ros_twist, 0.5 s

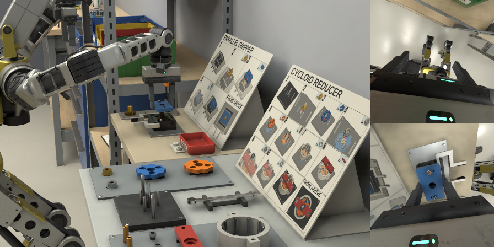R 440 -343 78, 0 0 -100, -99 14 0, 49. L 255 114 224, 0 0 -100, 0 -100 0, 110. Base. Camera -194 -2085 584, 36 89 -29, 92 -38 -1

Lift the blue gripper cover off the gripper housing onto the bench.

right_twist: {linear: {x: -0.046, y: -0.065, z: 0.022}, angular: {x: 0.00, y: 0.00, z: 0.00}}
right_gripper: {position: 0.039}
left_twist: {linear: {x: 0.000, y: 0.000, z: 0.000}, angular: {x: 0.00, y: 0.00, z: 0.00}}
left_gripper: {position: 0.110}
cmd_vel: {linear: {x: 0.000, y: 0.000}, angular: {z: 0.000}}
